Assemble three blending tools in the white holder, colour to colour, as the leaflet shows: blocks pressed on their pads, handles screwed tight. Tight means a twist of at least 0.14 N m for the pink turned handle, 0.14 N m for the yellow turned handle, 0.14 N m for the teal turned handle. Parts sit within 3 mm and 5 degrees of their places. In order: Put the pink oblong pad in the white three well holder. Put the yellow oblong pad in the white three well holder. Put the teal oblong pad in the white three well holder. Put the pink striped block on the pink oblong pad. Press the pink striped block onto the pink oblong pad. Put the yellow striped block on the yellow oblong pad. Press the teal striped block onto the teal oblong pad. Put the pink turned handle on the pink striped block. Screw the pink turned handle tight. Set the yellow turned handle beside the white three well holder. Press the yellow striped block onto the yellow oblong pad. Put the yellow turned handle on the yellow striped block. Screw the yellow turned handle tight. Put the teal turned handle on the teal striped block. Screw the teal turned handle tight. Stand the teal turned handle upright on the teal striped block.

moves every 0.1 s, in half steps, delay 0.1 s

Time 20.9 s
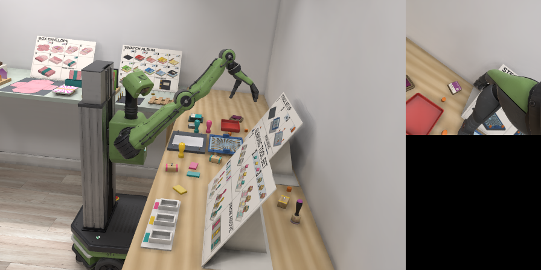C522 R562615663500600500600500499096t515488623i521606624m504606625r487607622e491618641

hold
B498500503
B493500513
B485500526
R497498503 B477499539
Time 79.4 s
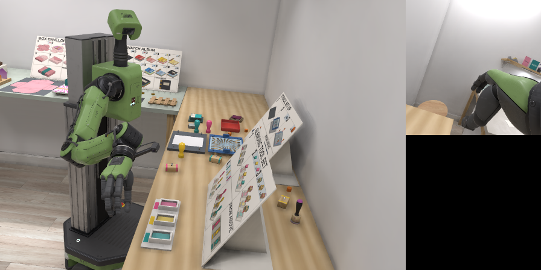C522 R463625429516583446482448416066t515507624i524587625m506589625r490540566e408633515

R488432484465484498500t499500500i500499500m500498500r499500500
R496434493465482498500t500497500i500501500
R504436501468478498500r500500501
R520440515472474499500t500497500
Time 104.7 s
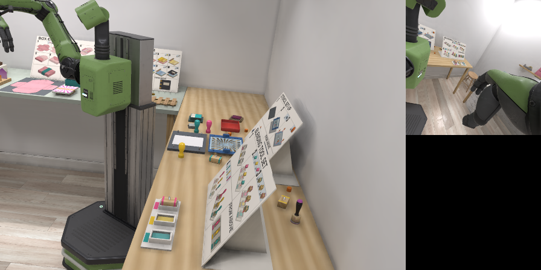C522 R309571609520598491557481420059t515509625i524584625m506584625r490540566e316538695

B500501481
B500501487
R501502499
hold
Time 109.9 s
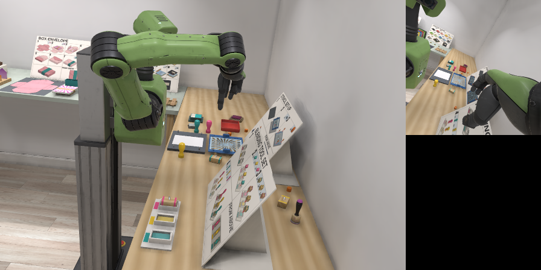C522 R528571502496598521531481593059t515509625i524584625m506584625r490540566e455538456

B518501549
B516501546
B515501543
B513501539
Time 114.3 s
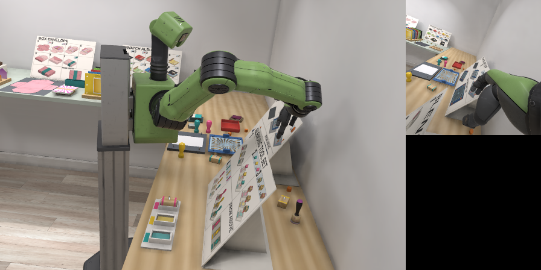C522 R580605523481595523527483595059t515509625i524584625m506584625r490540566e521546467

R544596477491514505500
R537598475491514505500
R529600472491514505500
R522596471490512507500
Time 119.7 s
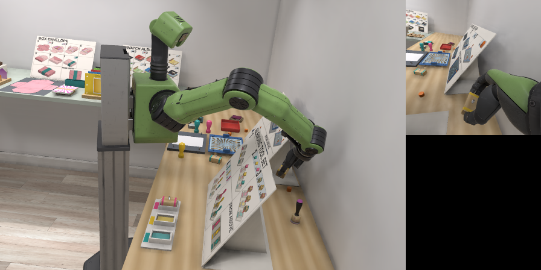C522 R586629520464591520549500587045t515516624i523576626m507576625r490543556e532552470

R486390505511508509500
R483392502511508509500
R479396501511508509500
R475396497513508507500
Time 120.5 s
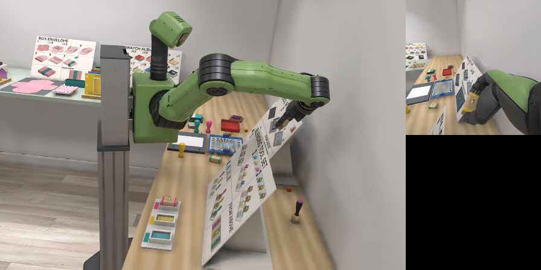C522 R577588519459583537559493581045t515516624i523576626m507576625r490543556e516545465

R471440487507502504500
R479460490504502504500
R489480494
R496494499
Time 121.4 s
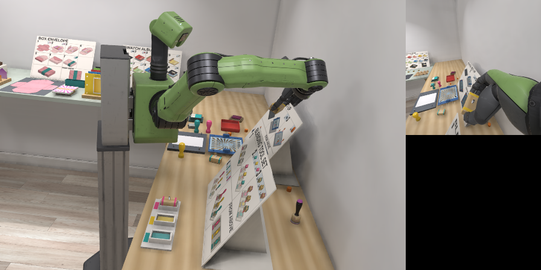C522 R571576517457580541560492579045t515516624i523576626m507576625r490543556e509545462

B469501482
B459501476
B450501472
B443502468
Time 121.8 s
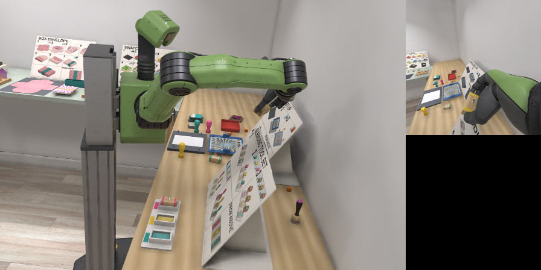C522 R554576507459580544565492576045t515516624i523576626m507576625r490543556e492545457

R497498500 B437502463
B432502462
B430502461
B430503459
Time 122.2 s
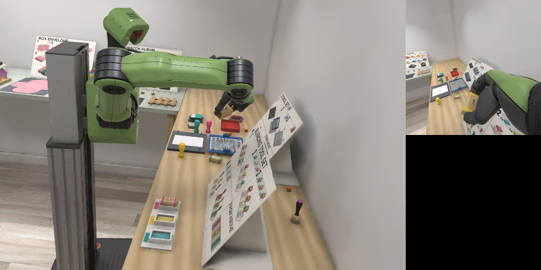C522 R517576489465580549573491567045t515516624i523576626m507576625r490543556e446545446

B431503459
B434502463
B439502466
B446502469
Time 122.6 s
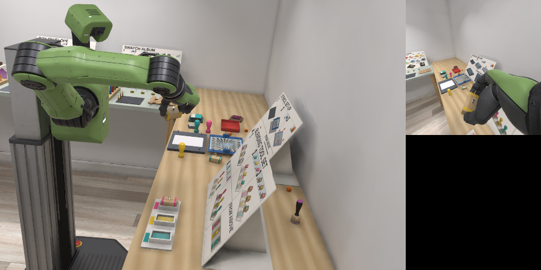C522 R485576478470580552580491560045t515516624i523576626m507576625r490543556e415545443

B453501473
B463501480
B473501484
R506502503 B484501490
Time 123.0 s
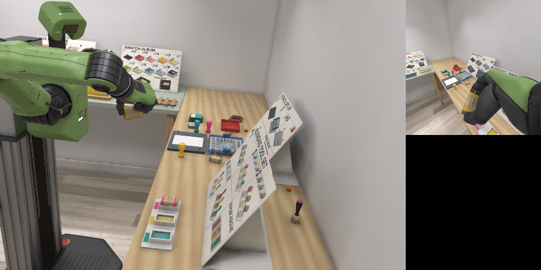C522 R460576472474580554584491553045t515516624i523576626m507576625r490543556e386545442

hold
hold
hold
hold
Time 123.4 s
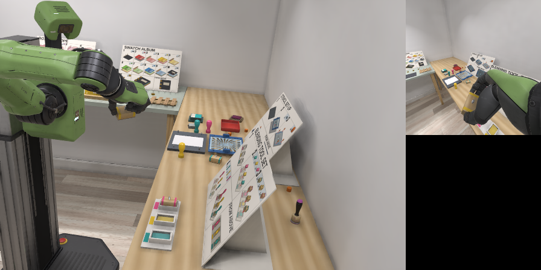C522 R458576472474580554585492553045t515516624i523576626m507576625r490543556e380545443

hold
R513512502500504500500 B500500500
R530530502499508501500
R547550505497514500500
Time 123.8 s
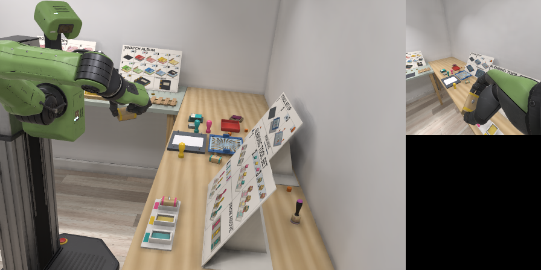C522 R459578472475580554586492551045t515516624i523576626m507576625r490543556e380545442

R558564508497518500500
R561574508496522501500
R558580508494522500500
R558586505493524501500i500490498m499490498
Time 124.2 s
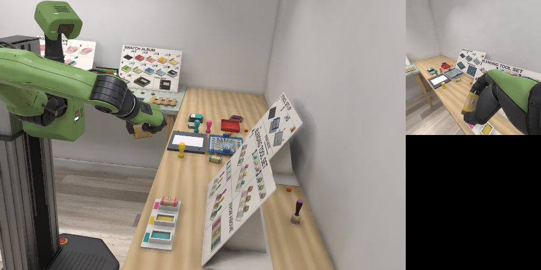C522 R471592473482581555592494540045t515516624i523576626m507576625r490543556e386546442

R554592501492524500500
R551594501489524500500
R545594501489526500500
R538598497487526501500
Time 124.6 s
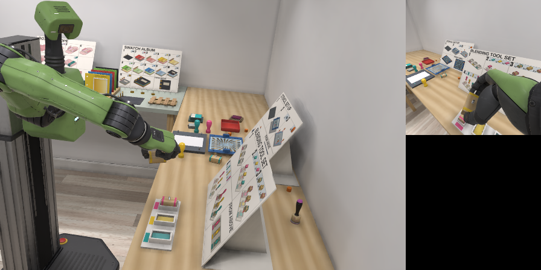C522 R483613474491585552598497522045t515515624i524575625m506575626r490543556e396548442

R530602491487524501500
R521604488486522500500
R514602489484522501500
R507596490483520500500
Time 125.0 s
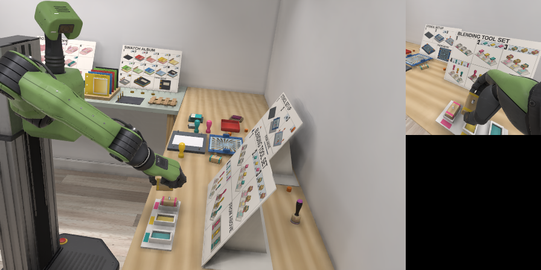C522 R487633471498589545600498508045t515515624i524575625m506575626r490543556e402551442

R502588493480518500500
R499568496480512500500
R499546501482508498500
R500528503485504495500
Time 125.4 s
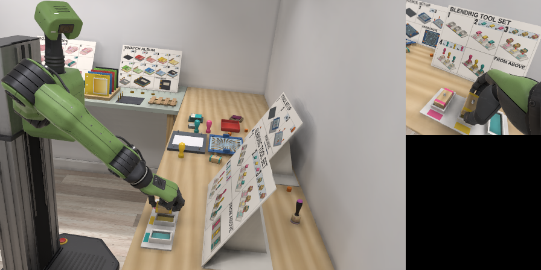C522 R488649469502594533600499497045t515515624i524575625m506575626r490543556e409555442

R499518504489502497500
R500508503493500498500
R500504500497500500500
R500500500
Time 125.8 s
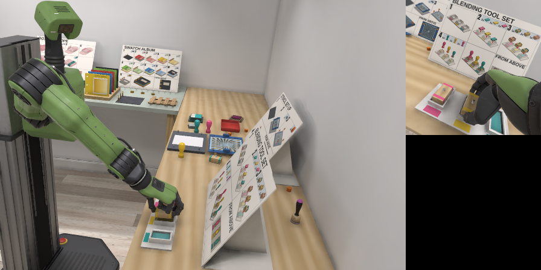C522 R488653470505596526600497496045t515515624i524575625m506575626r490543556e412555444

hold
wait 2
R501500501
R504502501496502501500
R506502503
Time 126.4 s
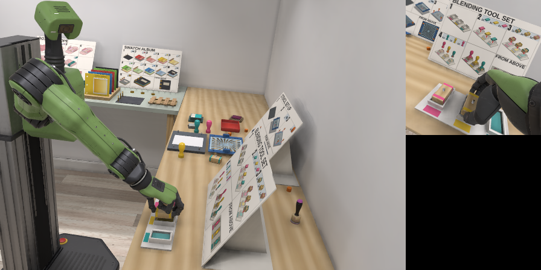C522 R488653470504597525600497495045t515515624i524575625m506575626r490543556e413555445

R506504503496500501500
R504504501497500503500
R501504501497500503500
R501504501
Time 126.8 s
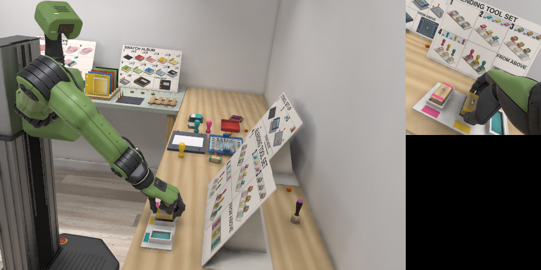C522 R489654470503597523600499495045t515515624i524575625m506575626r490543556e416553447

R501504501499500501500
R501506501499500501500
R501506501499500501500
R501506501497500500500
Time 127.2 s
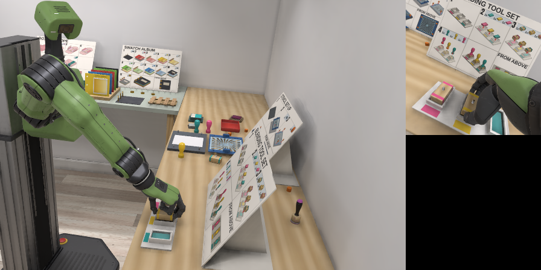C522 R489655470501598522600500495045t515515624i524575625m506575626r490543556e418553448

R501506501497500500500
R500504503499500501500
hold
hold
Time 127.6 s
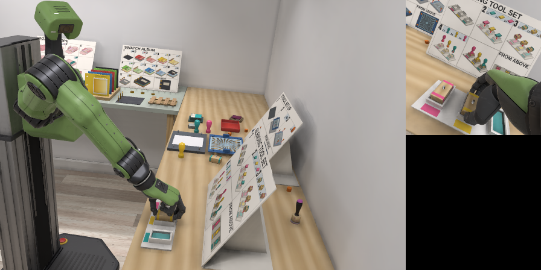C522 R489656470501598520600500495045t515515624i524575625m506575626r490543556e419553449

hold
Rt501509499i500495499m500495499
R500496500503500500500t500499500i500499500m500499500
R500490500504500499500t500499500i500502500m500502500
R499482501507500499500t500498500i500503500m500503500
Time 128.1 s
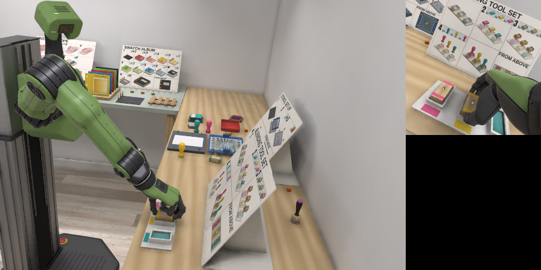C522 R489655470501598521600500495047t514513625i524575625m506576626r490543556e419553449

R497480500510500499500t500497500i500504500m500504500
R497482497510498499500t501502500i499495500m500494500r500497510
R497488497507498499500t501502500i499489500m500489500
R499494499t501508500i499497500m500497499
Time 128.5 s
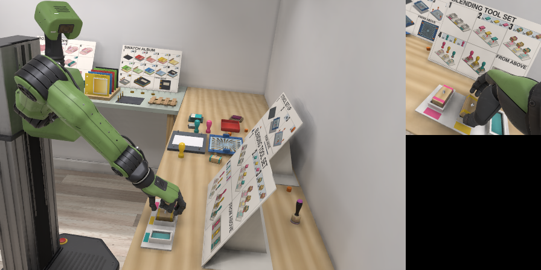C522 R489651470502596528600499495048t515513625i524576626m506575626r490540560e415553446

Rt500504500i500498500m500497499
Rt500511500i500496500m500497500
R500502500t500503499i500496499m500496499
R500504500t501510498i500493498m500493498r500501498
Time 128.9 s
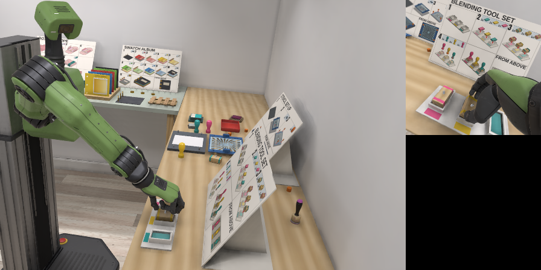C522 R489651470502596528600499495031t515522624i523568625m506568625r490540566e414554445

R500508500497500500500t500505500i500499500m500498500r500501500
R499510501496500501500t500505499i500499500m500499500
R499510501496500501500t499499501i500501501m500502501
R499514501496500501500t499501500m500499500
